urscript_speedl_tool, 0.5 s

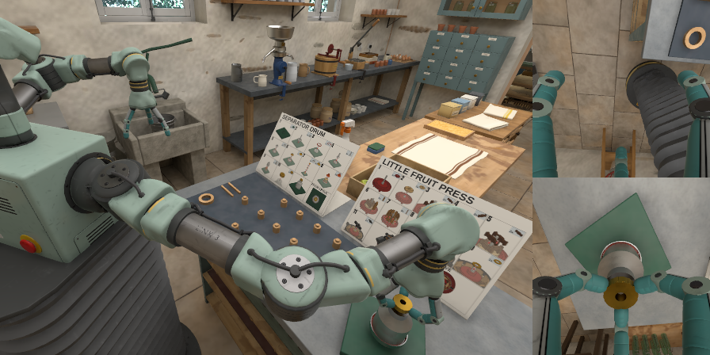R 319 547 336, 0 100 0, 100 0 4, 34, tips 0 -25 132, 21 13 132, -21 13 132. L -432 425 950, 0 100 0, 96 0 -28, 142, tips 0 82 147, 71 -41 147, -71 -41 147. Base. Camera 1550, 2 55 83, 100 -4 0

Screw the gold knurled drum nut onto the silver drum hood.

speedl(in_tool([0.000, 0.000, 0.001, 0.02, -0.01, -2.01]), a=5) # right
rq_move(187) # right
set_thumb([0.000, -0.004, 0.000]) # right
set_index([0.003, 0.001, 0.000]) # right
set_middle([-0.005, 0.002, 0.001]) # right
speedl(in_tool([0.000, 0.001, 0.000, 0.00, 0.00, 0.00]), a=5) # left
rq_move(0) # left
set_thumb([0.000, 0.000, 0.000]) # left
set_index([0.000, 0.000, 0.000]) # left
set_middle([0.000, 0.000, 0.000]) # left
set_base([0.000, 0.000, 0.000])
